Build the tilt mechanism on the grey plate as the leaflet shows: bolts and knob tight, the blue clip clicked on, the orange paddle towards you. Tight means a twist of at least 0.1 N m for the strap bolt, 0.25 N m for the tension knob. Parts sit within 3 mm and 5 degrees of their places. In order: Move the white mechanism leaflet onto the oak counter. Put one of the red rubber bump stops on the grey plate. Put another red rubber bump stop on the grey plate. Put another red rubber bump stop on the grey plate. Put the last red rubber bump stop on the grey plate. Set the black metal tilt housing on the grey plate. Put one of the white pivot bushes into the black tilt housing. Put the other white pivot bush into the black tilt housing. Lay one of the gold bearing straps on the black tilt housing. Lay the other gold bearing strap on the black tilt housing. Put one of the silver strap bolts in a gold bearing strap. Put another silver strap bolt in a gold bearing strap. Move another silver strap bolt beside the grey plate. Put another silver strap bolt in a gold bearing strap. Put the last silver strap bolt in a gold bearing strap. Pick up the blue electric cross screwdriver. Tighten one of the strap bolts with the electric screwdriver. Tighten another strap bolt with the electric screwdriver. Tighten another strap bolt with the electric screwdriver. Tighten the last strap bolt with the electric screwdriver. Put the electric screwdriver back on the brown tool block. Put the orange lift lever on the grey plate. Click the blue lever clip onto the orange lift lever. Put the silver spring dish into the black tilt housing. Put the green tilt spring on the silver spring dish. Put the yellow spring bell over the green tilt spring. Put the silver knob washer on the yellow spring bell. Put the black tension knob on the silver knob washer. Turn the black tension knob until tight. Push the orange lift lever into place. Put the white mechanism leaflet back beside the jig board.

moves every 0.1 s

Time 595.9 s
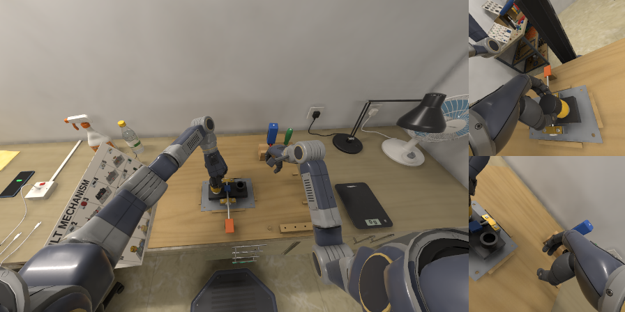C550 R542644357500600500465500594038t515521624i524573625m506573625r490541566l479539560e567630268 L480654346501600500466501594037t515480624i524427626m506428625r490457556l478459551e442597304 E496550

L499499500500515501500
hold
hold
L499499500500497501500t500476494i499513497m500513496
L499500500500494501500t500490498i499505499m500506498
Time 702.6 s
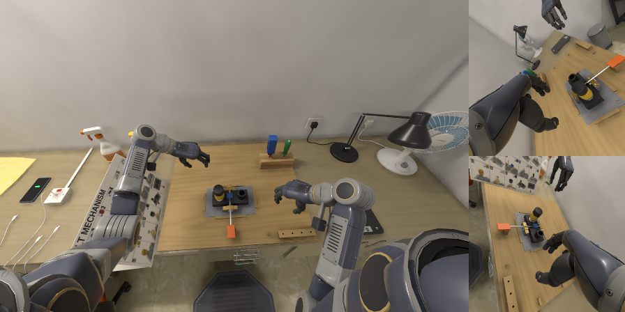C550 R547644314499600500424499565050t515514625i524579625m506580626r490540566l479539560e548634239 L461644360520597514402520499058t515490624i524416626m506416625r490460566l479461559e425617282 E496550

B503539531
B503549538
B503554542
B503553541
B502546536
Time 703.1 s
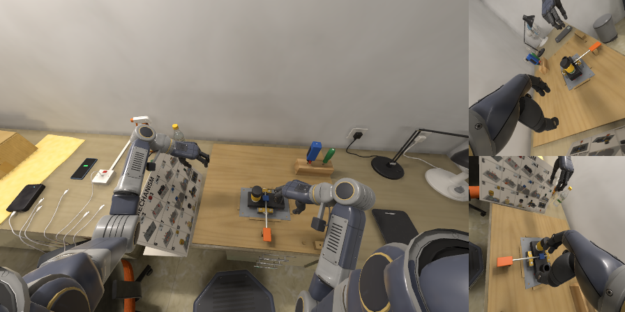C550 R549643313500600500424500565050t515514625i524579625m506580626r490540566l479539560e554634238 L463644359521597514402521499058t515490624i524416626m506416625r490460566l479461559e431617282 E496550

B502536528
B501522518
hold
hold
hold
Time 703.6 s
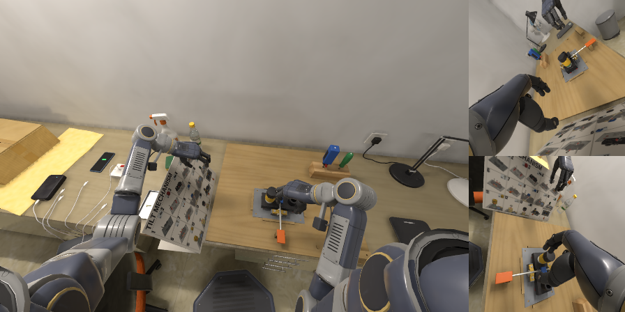C550 R549643314500600500424500565050t515514625i524579625m506580626r490540566l479539560e550634240 L463644360520597514402521499058t515490624i524416626m506416625r490460566l479461559e426617282 E496550

hold
hold
hold
hold
hold
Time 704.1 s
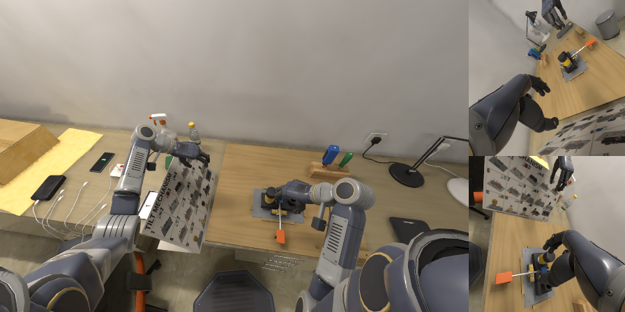C550 R549643314500600500424500565050t515514625i524579625m506580626r490540566l479539560e550634240 L462644360521597514402521499058t515490624i524416626m506416625r490460566l479461559e426617282 E496550

hold
hold
L496492496501501499500
L489484493502502497500
L481475490504504494500
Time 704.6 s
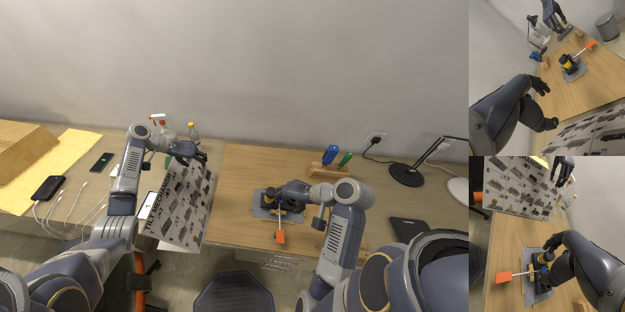C550 R548643314500600500424500565050t515514625i524579625m506580626r490540566l479539560e549634240 L459640358524596516403524501058t515490624i524416626m506416625r490460566l479461559e425617281 E496550

L476469487505505492500
L470475484505505492500
L466486481504506492500
L461497479504506491500
L459505478504506491500e482498489
